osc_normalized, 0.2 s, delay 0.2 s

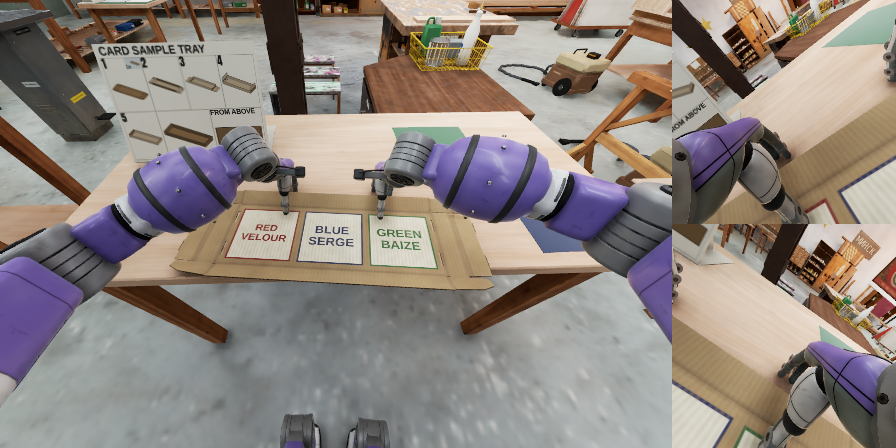R 593 -92 855, 1 0 -100, 100 -1 1, 81, tips 16 -11 123, 27 85 128, 4 85 125, -14 64 122. L 596 144 856, 1 -1 -100, -100 1 -1, 74, tips 15 8 124, 24 -76 128, 4 -86 126, -12 -61 123. Base. Camera 171 3 1274, 62 3 -78, 4 -100 0

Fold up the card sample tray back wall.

[0.002, 0.001, 0.027, 0.000, 0.000, 0.000, -1.00, 0.000, 0.000, 0.000, -0.027, 0.025, -0.013, 0.000, 0.007, -0.007, 0.005, 0.016, 0.004, -0.002, -0.005, 0.026, 0.000, 0.000, 0.000, -0.58, 0.000, 0.007, -0.001, 0.005, -0.020, -0.006, 0.000, -0.012, 0.000, 0.000, -0.012, -0.004, 0.000, 0.000, 0.000]
